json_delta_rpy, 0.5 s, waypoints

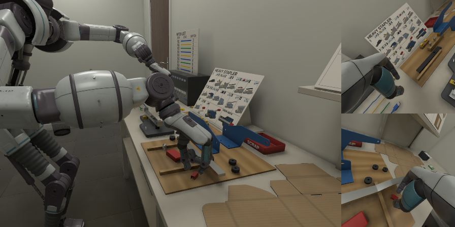R 683 -597 45, 0 0 -100, 77 -63 0, 9, tips 21 37 153, 23 79 155, 9 54 93. L 668 108 135, 0 0 -100, -99 17 0, 13, tips 22 -35 154, 23 -81 155, 9 -54 93. Camera 534 -1143 385, 14 95 -30, 99 -14 0

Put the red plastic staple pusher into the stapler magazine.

{"right": {"position": {"x": 0.3, "y": -1.2, "z": -19.7}, "rotation": {"roll": -0.1, "pitch": -0.1, "yaw": 0.0}, "grip": 0.07, "thumb": {"thumb_x": -0.2, "thumb_y": 0.3, "thumb_z": 0.0}, "index": {"index_x": 0.0, "index_y": -0.1, "index_z": -0.1}, "middle": {"middle_x": 0.0, "middle_y": -0.1, "middle_z": 0.0}}, "left": {"position": {"x": -0.1, "y": -0.2, "z": 0.1}, "thumb": {"thumb_x": 0.1, "thumb_y": 0.2, "thumb_z": 0.0}, "index": {"index_x": -0.1, "index_y": -0.5, "index_z": 0.0}, "middle": {"middle_x": 0.0, "middle_y": 0.0, "middle_z": 0.2}}}
